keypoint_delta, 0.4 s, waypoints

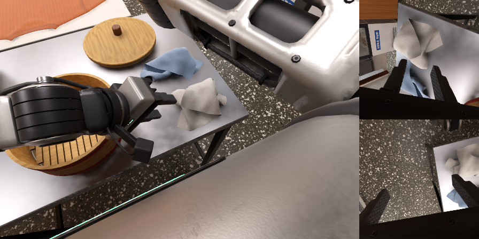R 241 189 300, 0 100 0, -91 0 -42, 110. L -37 317 199, 52 70 49, -67 69 -28, 43. Base. Head -25 62. Camera 1204, 0 88 47, 100 0 0

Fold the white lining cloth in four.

R500500500 L512540507517481518506480507 B500500500
